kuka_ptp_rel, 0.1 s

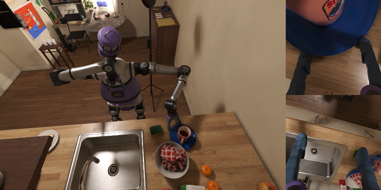R joints 126 5 -81 94 -53 98 -85, 304 47 335, 0 0 -100, 0 100 0, 100. L joints 75 80 -87 113 61 -70 -113, 473 463 24, 36 19 -91, 46 -89 0, 100. Torso joints 263. Camera 925 241 1004, -63 -1 -78, 6 100 -6

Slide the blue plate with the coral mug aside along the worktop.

L: PTP_REL {A1 0.27, A2 -1.00, A3 0.07, A4 -2.32, A5 0.67, A6 0.37, A7 -1.39}
